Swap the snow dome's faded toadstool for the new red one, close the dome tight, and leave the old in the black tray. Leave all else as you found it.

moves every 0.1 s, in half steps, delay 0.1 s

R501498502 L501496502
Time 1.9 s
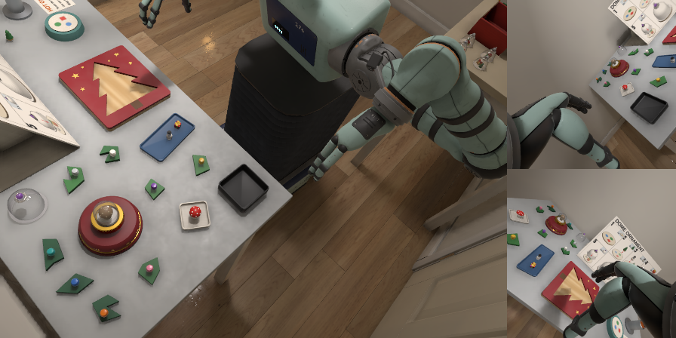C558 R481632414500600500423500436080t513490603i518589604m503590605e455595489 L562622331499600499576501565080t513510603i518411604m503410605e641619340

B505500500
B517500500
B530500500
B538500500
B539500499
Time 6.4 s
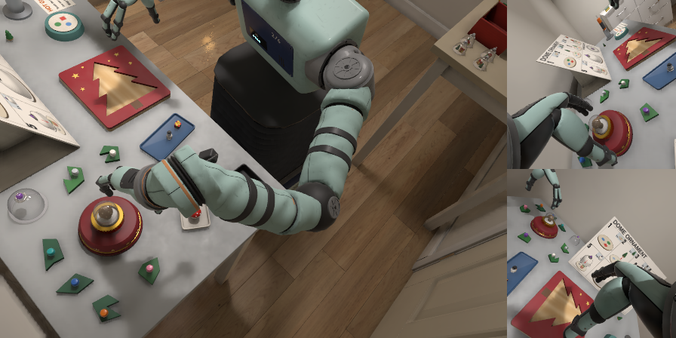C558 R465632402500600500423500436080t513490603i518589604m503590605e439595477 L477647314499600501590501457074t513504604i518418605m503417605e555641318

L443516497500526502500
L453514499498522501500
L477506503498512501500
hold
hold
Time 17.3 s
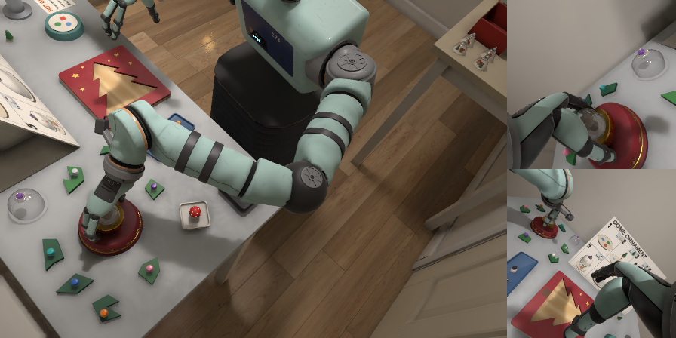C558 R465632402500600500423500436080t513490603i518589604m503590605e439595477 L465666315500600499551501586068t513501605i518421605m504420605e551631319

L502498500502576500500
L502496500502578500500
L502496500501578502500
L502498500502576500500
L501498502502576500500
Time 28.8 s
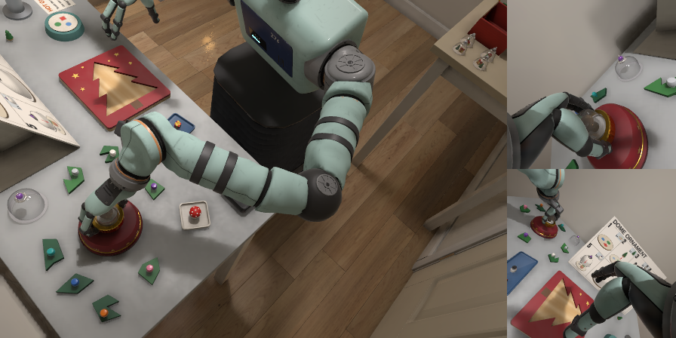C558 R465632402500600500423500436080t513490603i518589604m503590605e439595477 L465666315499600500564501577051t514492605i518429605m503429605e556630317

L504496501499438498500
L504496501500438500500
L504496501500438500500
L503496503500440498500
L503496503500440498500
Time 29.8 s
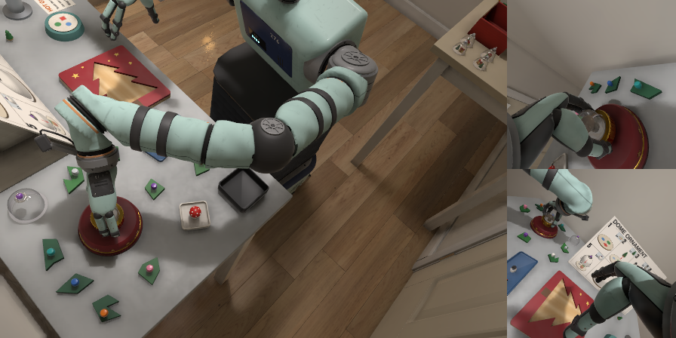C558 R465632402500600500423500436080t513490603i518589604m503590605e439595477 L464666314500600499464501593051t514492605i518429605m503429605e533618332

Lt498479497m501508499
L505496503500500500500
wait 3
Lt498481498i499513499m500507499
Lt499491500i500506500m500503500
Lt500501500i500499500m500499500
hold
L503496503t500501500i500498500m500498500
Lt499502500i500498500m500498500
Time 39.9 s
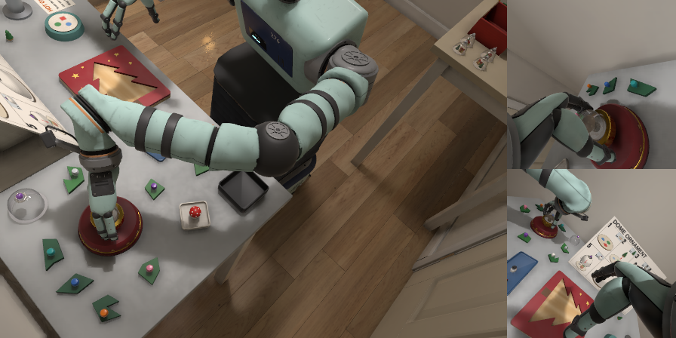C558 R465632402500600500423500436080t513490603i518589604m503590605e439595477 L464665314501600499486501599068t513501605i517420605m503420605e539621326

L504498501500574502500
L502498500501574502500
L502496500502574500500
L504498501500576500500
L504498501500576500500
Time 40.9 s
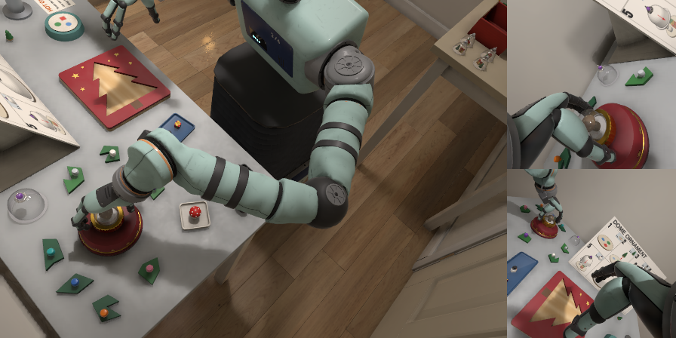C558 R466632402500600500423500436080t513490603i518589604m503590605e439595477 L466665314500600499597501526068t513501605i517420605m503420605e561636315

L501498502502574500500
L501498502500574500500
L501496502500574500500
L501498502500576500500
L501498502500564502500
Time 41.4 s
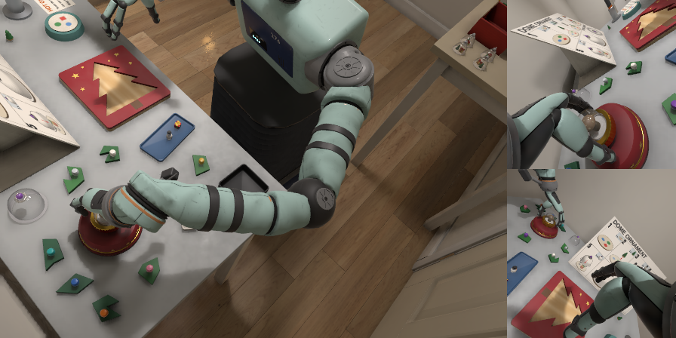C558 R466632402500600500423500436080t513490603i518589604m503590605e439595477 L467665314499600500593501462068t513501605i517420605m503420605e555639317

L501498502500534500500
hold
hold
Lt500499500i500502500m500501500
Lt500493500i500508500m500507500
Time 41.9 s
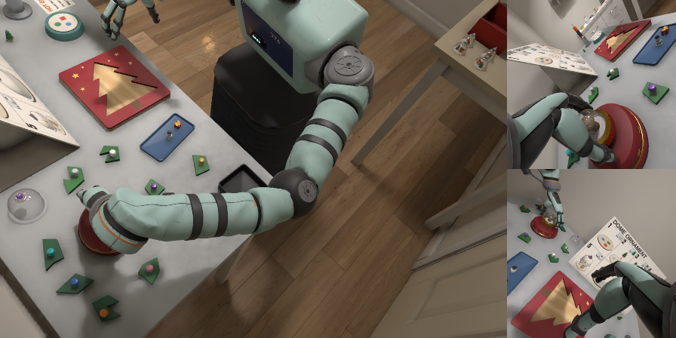C558 R466632402500600500423500436080t513490603i518589604m503590605e439595477 L467665313499600501577501436068t513501605i517420605m503420605e548638320

L501496502t500488500i500512500m500511500
Lt500494501i500504501m500502500
Lt501486499i500509500m500503499
Lt501476497i500515499m500506499
Lt502473496i500518498m500508499
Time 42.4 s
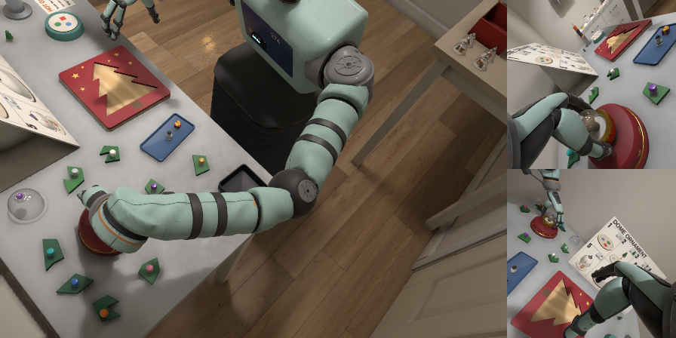C558 R465632402500600500423500436080t513490603i518589604m503590605e439595477 L467665313500600501577501437052t513492605i517428606m503427605e548638320

Lt502472495i500521497m500510499
Lt502472494
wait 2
L501496502500474500500
L501496502500446500500t502474495i499519497
L504496501500440502500t502476496i499517498m501507499
L504496501500440502500t502479497i499515498m500506499
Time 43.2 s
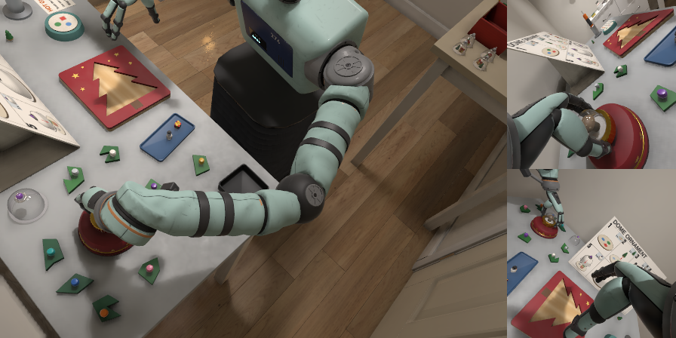C558 R466632402500600500423500436080t513490603i518589604m503590605e439595477 L466665314499600501591501459050t512492605i518429605m503429605e556639317

L501494502500438500500t502481497i499514498
L501494502500438500500t502482498i499513499m500505499
L501494502500440500500t502483498i499512499
L504494501500438500500
L504496501500438500500
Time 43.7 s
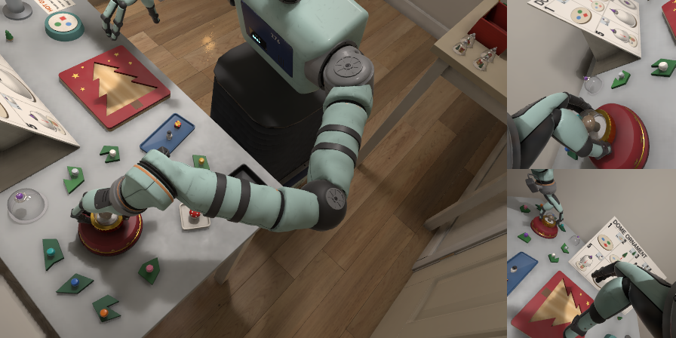C558 R465632402500600500423500436080t513490603i518589604m503590605e439595477 L466665314499600500599501511051t513492605i518429605m503429605e561636315

L502496500500438500500
L501494502500440500500t501481498i499514499
L501496502500440500500t501479497i499515498m500506499
L501496502500438500500t501477496i499516498m500507499
L502494500500438500500
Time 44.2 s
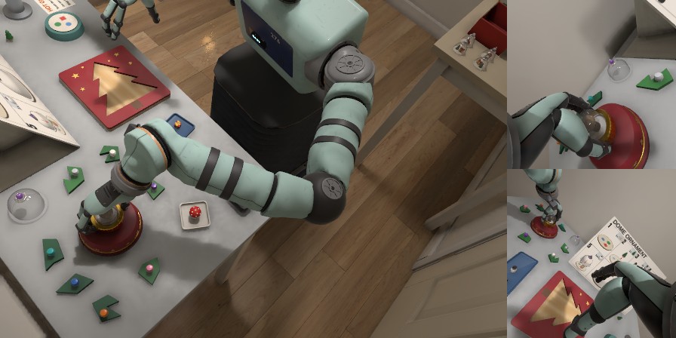C558 R465632402500600500423500436080t513490603i518589604m503590605e439595477 L466665314499600499576501565051t513492605i518428605m503429605e557631316

L502494500500438500500
L504494501500438500500t501478497m500506499
L504494501500438500500t501480498i499514499m500505500
L502494500500438500500t501481498i499513499
L502494500498438500500t501482498i499512499m501504500
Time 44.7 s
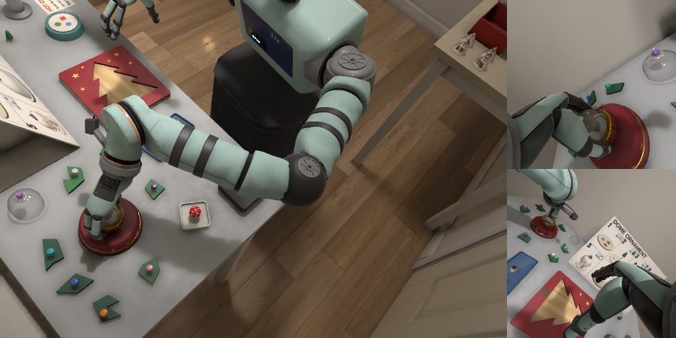C558 R465632402500600500423500436080t513490603i518589604m503590605e439595477 L465665314500600500526500596051t513493605i518429605m503429605e546625321

L502496500498440500500t501482498i499511499
L501494502500440500500t501479497i499513499m500504499
L501492502500444500500t501478497i500514499m500505499
L501492502498466501500
L503494503498488501500t501478497
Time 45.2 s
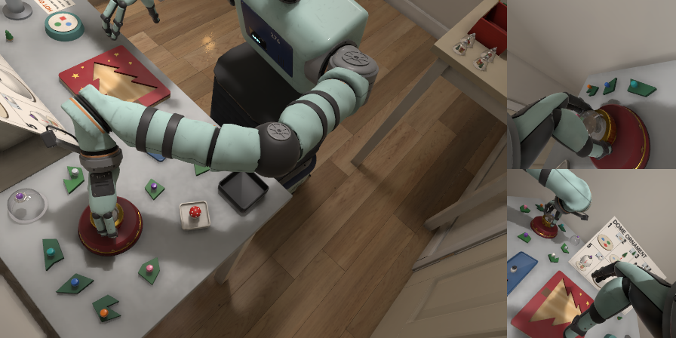C558 R465632402500600500423500436080t513490603i518589604m503590605e439595477 L464665314501600499466501594051t513492605i518429605m503429605e533618332

Lt501478497i499515498
hold
L502496500
L502494500
L502490500e494494507
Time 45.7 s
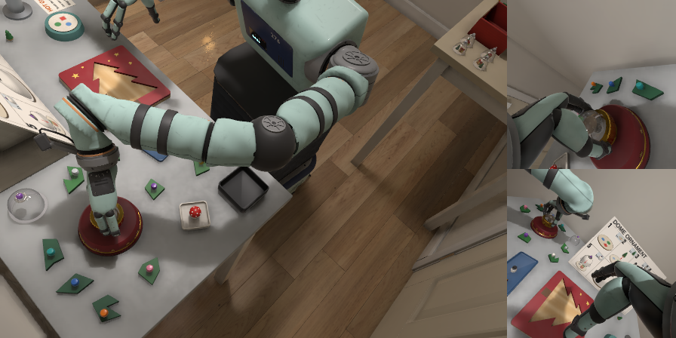C558 R465632402500600500423500436080t513490603i518589604m503590605e439595477 L464664314500600499464501593051t513492605i517429605m503429605e532618332

L504488501e494488507
L503486503e494492507
L503488503e495498505
L501488502
L502492500
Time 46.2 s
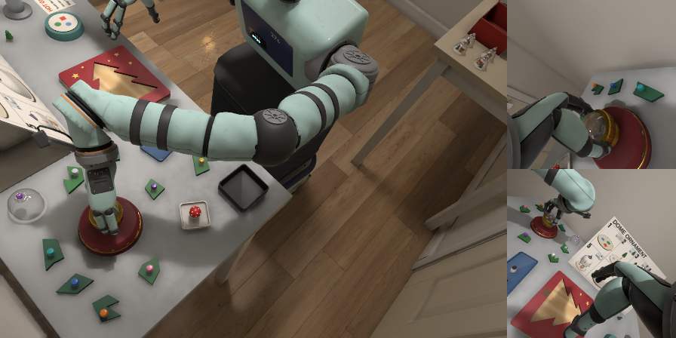C558 R465632402500600500423500436080t513490603i518589604m503590605e439595477 L464662314500600499464501593051t513492604i517429605m503429605e532614333

hold
hold
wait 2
L503486503
L505474503
L506468501
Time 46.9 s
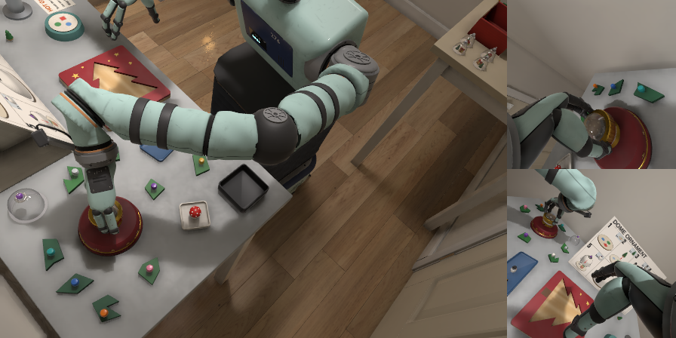C558 R465632402500600500423500436080t513490603i518589604m503590605e439595477 L464661314500600499464501593051t513492604i517429605m503429605e532614333

L504468501
L502470500e493482513
L501470502e492478515
L501468502
L503470503
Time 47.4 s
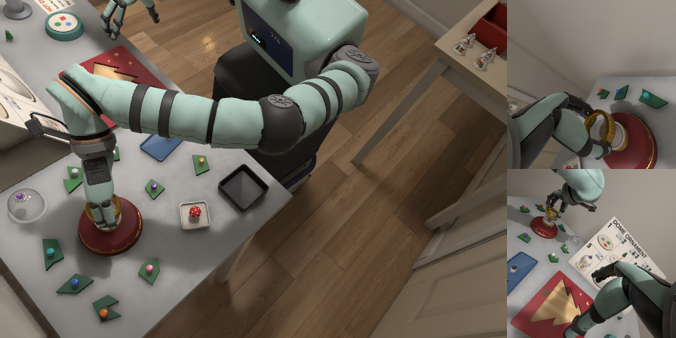C558 R465632402500600500423500436080t513490603i518589604m503590605e439595477 L464653314500600499464501593051t513492604i517429605m503429605e533608335

L504480501
L504490501
hold
hold
L524498493500512500500
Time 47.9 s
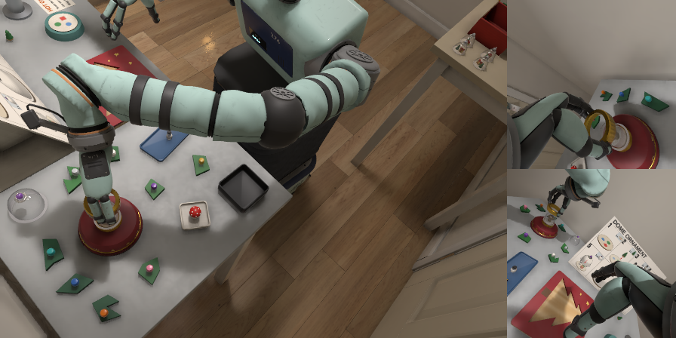C558 R465632402500600500423500436080t513490603i518589604m503590605e439595477 L465650314500600499464501593051t513492604i517429605m503429605e533606336

L546500486500522500500
L556500481502524500500
L554498480502524500500
L552498482500524498500
L549498483500524498500
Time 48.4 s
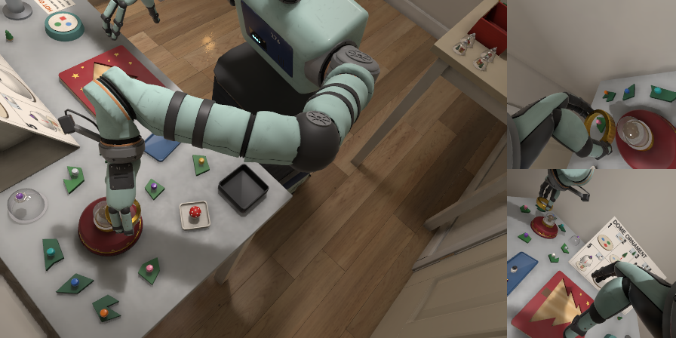C558 R466632402500600500423500436080t513490603i518589604m503590605e439595477 L477650310500600499484501599051t513492604i517429605m503429605e551606323

L549504483500524500500
L549508483500524500500
L549514483500524498500
L549516483502524499500
L547516485502526500500
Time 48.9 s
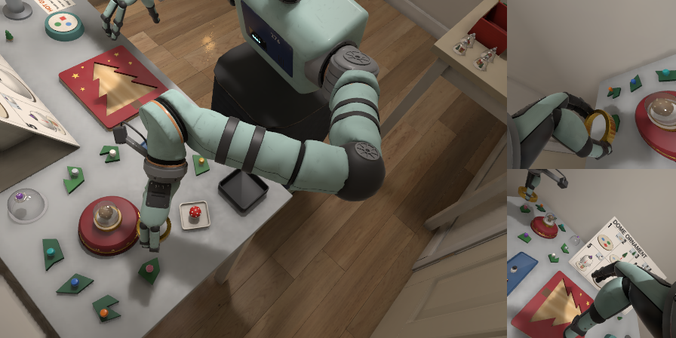C558 R466632402500600500423500436080t513490603i518589604m503590605e439595477 L490654305500600499508501600051t513492604i517429605m503429605e570611316

L545518484500526500500
L538526487500524500500
L531532491500524500500
L524538493500524500500
L519542496500524500500
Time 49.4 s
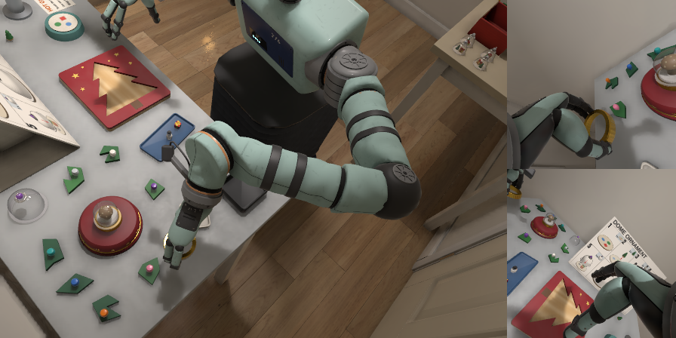C558 R466632402500600500423500436080t513490603i518589604m503590605e439595477 L500660301500600499530501595051t513492604i517429605m503429605e583615314

L513544499500524500500
L506542499500522500500
L502526500502514500500
hold
L500496502500500500500
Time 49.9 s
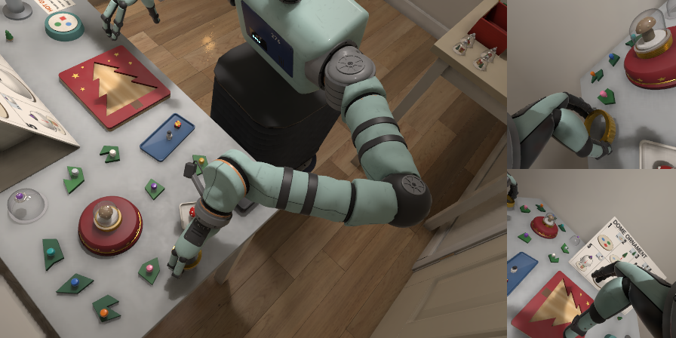C558 R466632401500600500423500436080t513490603i518589604m503590605e439595477 L503672300500600499549501587051t513492604i517429605m503429605e590621313

hold
L501496502
L501502502
L501506502
L501508502
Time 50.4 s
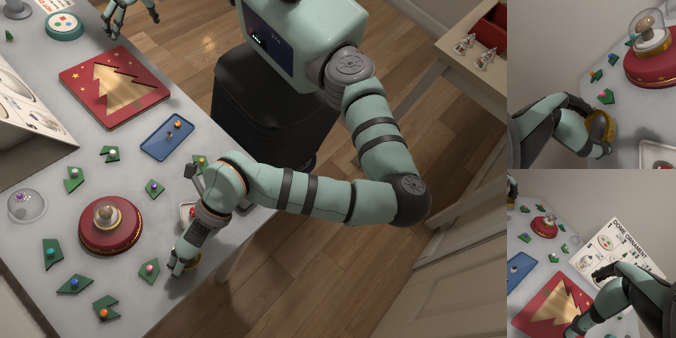C558 R466632402500600500423500436080t513490603i518589604m503590605e439595477 L503673300500600499549501587051t513492604i517429605m503429605e590621313

L501506502
L500504502
L500504502
L501502504
L501500504
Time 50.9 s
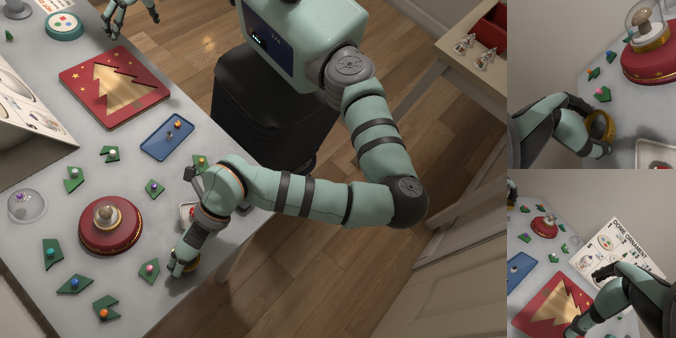C558 R466632402500600500423500436080t513490603i518589604m503590605e439595477 L503676300500600499549501587051t513492604i517429605m503429605e590622313

L501500502
L501500502
L501500502
L501500502
L501500502
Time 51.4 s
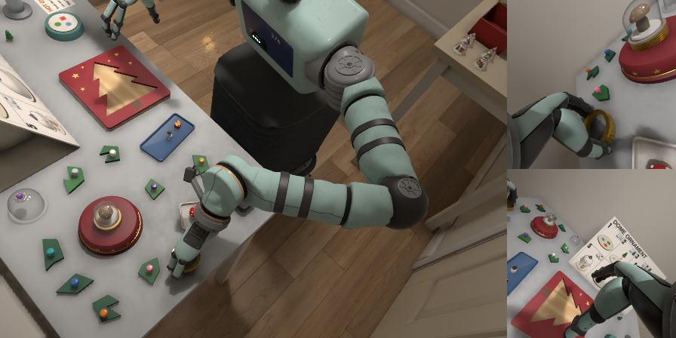C558 R466632402500600500423500436080t513490603i518589604m503590605e439595477 L503677301500600499549501587051t513492604i517429605m503429605e590623313

Lt501479497i499514498
L501496502
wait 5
Lt501486499i500510500m501504500
Lt500496500i500503500m500501500
Lt500501500i500499500m500499500
Lt500501500i500499500m500499500
Lt500501500i500498500m500498500
Lt500502500i500498500m500497500
Lt500506500i500494500m500494500
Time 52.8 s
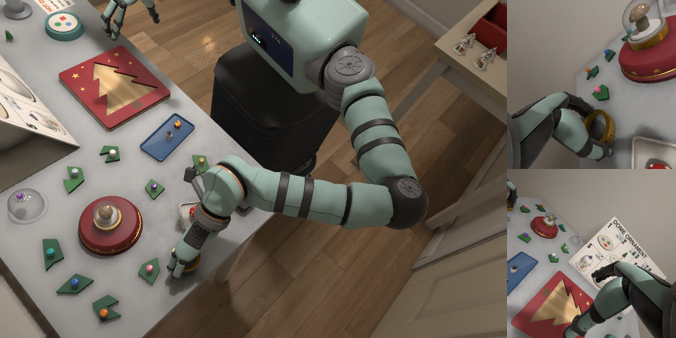C558 R466632402500600500423500436080t513490603i518589604m503590605e439595477 L503677301500600499549501587056t513495604i517426605m503427605e590623313

Lt500507500i500494500m500494500
Lt500505500i500496500
Lt500502500
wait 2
L500476502500510500500t500497500i500503500m500503500
L500456502500518500500t500496501m500501500
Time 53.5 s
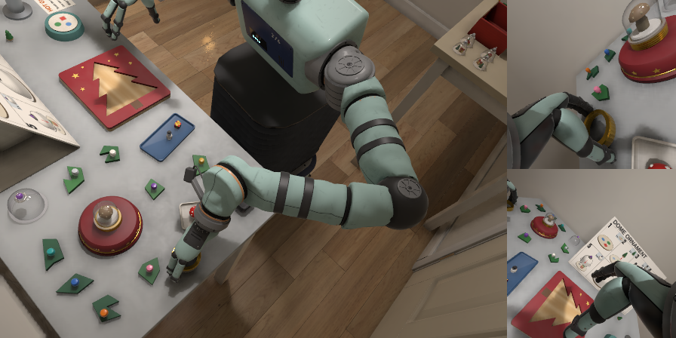C558 R466632402500600500423500436080t513490603i518589604m503590605e439595477 L503676301500600499550501587068t513502605i518420605m503421605e590622313

L500450502500520500500t500487501i500509501m500505500
L493452502500522500500t500499500i500502500m500501500
L484456506500522500500t500493500i500506500m500503500
L476462513500522500500t500504499i500497500m500499500
L474462514500522500500t500504499
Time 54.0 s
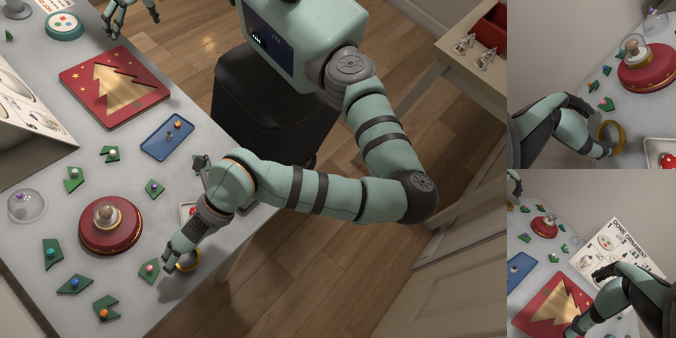C558 R466632402500600500423500436080t513490603i518589604m503590605e439595477 L501665301500600499565501576056t513494605i517427605m503424605e592619314

L476462515500522500500
L476462515500522502500
L474464512500520502500
L468474513500520500500
L461482515500522500500
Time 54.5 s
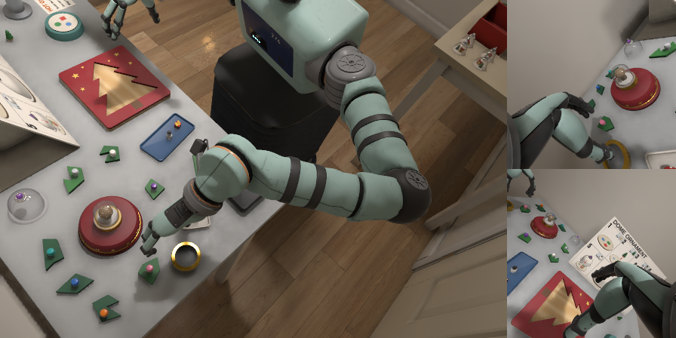C558 R466632402500600500423500436080t513490603i518589604m503590605e439595477 L493655305499600500580501559062t513498604i517424606m503423605e585618313

L459484517500522500500
L461484517500522502500
L460486519500520502500
L460488519500520500500
L459488517500522500500
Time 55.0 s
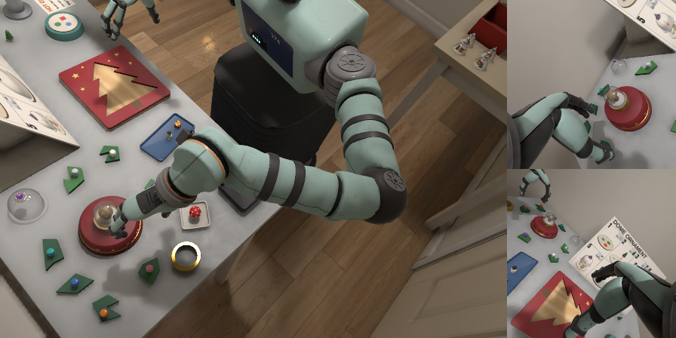C558 R466632402500600500423500436080t513490603i518589604m503590605e439595477 L483652308499600500590501543062t513498604i517424606m503423605e577619313

L459488517500522502500
L459492517500520502500
L461500517500520502500
L463506518498516501500
L466510514498510500500
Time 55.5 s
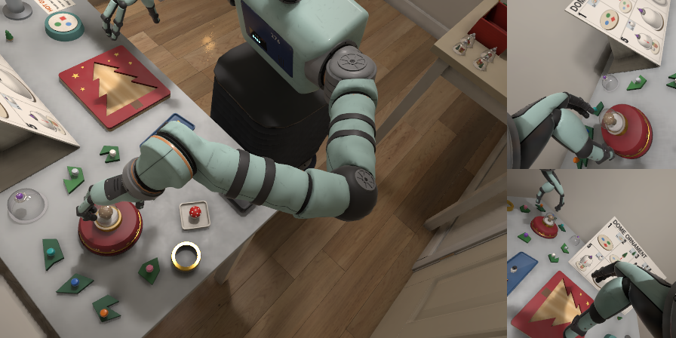C558 R465632402500600500423500436080t513490603i518589604m503590605e439595477 L471651313499600500597501524062t513498604i518424606m503423605e566621314

L481522510
L497536505500502502500
L504540501
L504538499e500516498
L502522499
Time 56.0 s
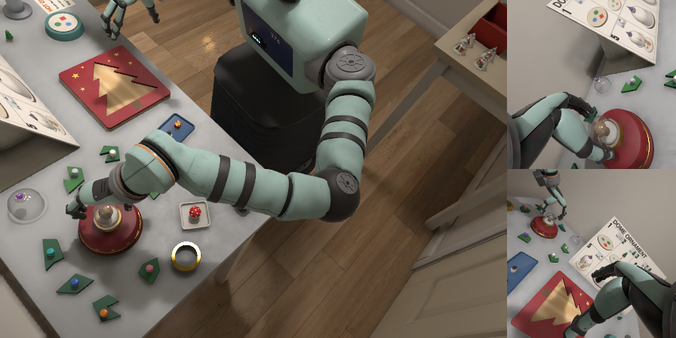C558 R465632402500600500423500436080t513490603i518589604m503590605e439595477 L466659314499600500598501518062t513498604i518424606m503423605e562626315

L502504500
hold
hold
L501498502t500496500i500501500m500503500
L499498504t500491500i500506500m500508500
Lt500487500i500510500m500512500
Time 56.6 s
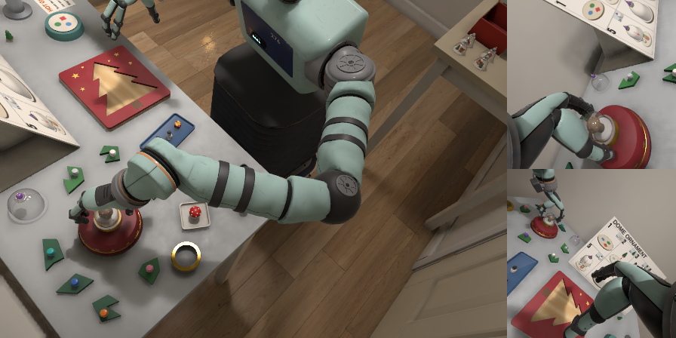C558 R466632402500600500423500436080t513490603i518589604m503590605e439595477 L466662314499600500598501518061t513498604i518424606m503424605e562627315

Lt500488500i500510500m500512500
Lt500491500i500510500m500505500
Lt500497500i500505500m500505500
Lt500500499i500502500m500501500
Lt501495499i500504499m500503499
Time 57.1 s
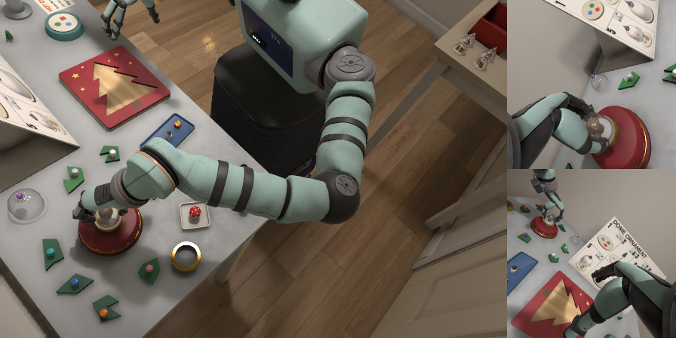C558 R465632402500600500423500436080t513490603i518589604m503590605e439595477 L466662314499600500598501519037t513486605i518435606m503436606e562627315

Lt501489498i500507498m500504498
L504492501t501488498i500507498
L504488501t501487498i500508499m500505499
L501488502
L501488502t500488498
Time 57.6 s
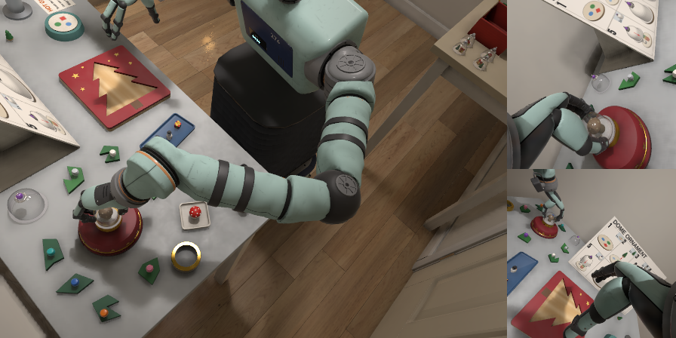C558 R465632402500600500423500436080t513490603i518589604m503590605e439595477 L466662314499600500598501518036t513485604i518436605m503437605e562626315

L501488502
L501488502
hold
hold
hold
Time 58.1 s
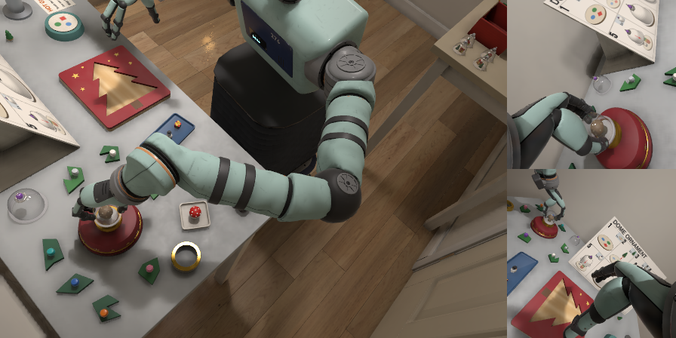C558 R465632402500600500423500436080t513490603i518589604m503590605e439595477 L466660314499600500598501519035t513485604i518437605m503437605e562625315

L501478502
L501462502
L501458502
L501460504
L503472515
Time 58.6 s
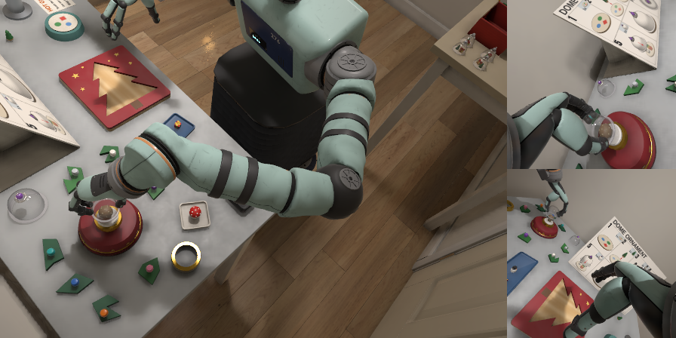C558 R466632402500600500423500436080t513490603i518589604m503590605e439595477 L466653315499600500598501519035t513485604i518437605m503437605e561623315

L503484530
L505492538
L505496540
L505500538
L503504538
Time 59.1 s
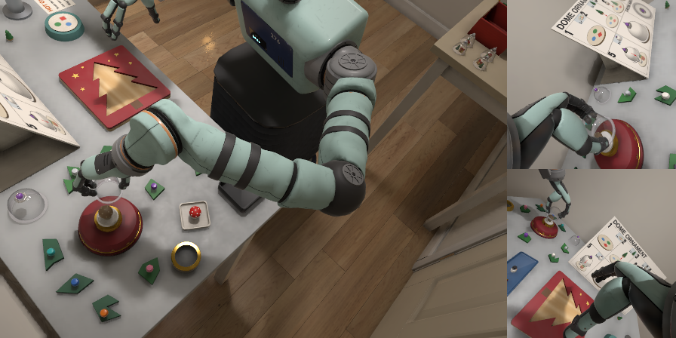C558 R465632402500600500423500436080t513490603i518589604m503590605e439595477 L467650323499600499598501519035t513485604i518437605m503437605e561620316

L503508538
L503510538
L503512538
L503514538
L505514538
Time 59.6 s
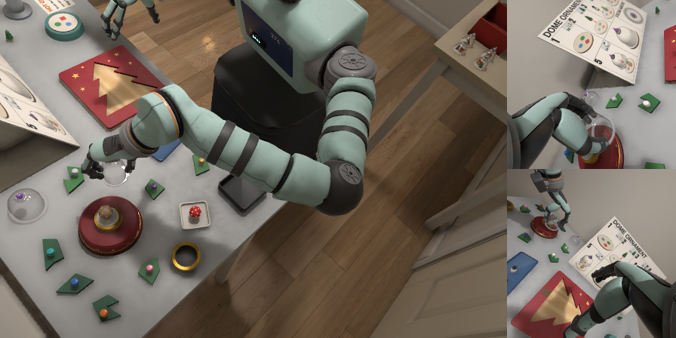C558 R465632402500600500423500436080t513490603i518589604m503590605e439595477 L467654333499600499598501519035t513485604i518437605m503437605e561620316

L503512538
L503516532
L503522523
L504530519
L505534515
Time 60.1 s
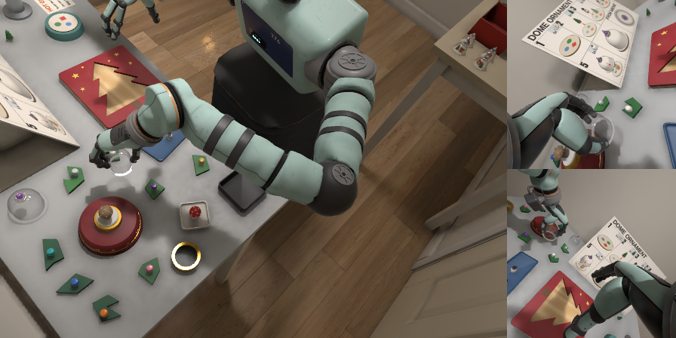C558 R465632402500600500423500436080t513490603i518589604m503590605e439595477 L468660341499600499598501519035t513485604i518437605m503437605e559622316

L504532511
L502532507
L503534505
L503532503
L503518503
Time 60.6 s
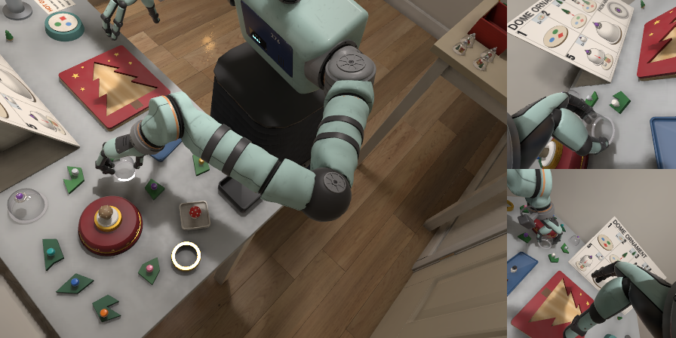C558 R465632402500600500423500436080t513490603i518589604m503590605e439595477 L468670343499600500598501519035t513485604i518437605m503437605e558627316

L501504502
hold
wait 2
L502500500
L502504500
L501506502
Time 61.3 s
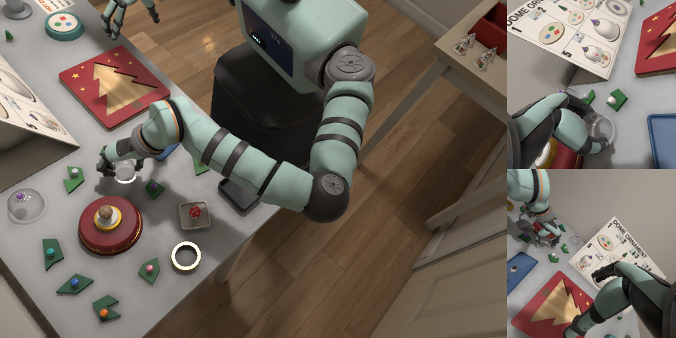C558 R465632402500600500423500436080t513490603i518589604m503590605e439595477 L468673343499600500598501519035t513485604i518437605m503437605e559629316

L501504502
L501502502
L501502502
L502502500
L502500500
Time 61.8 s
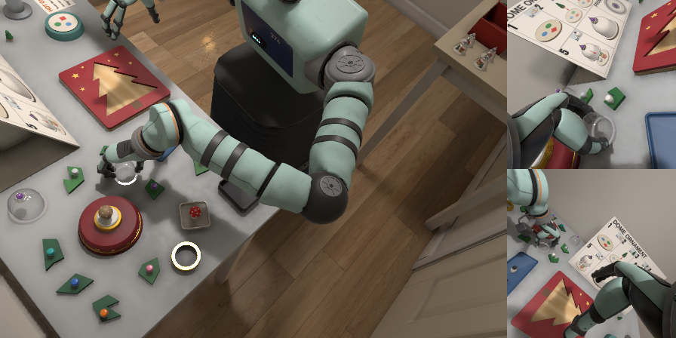C558 R465632402500600500423500436080t513490603i518589604m503590605e439595477 L468674344499600500598501518035t513485604i518437605m503437605e558630316

L502500500
L501502502
Lt502488498i499508498m501505499
L502496500
hold
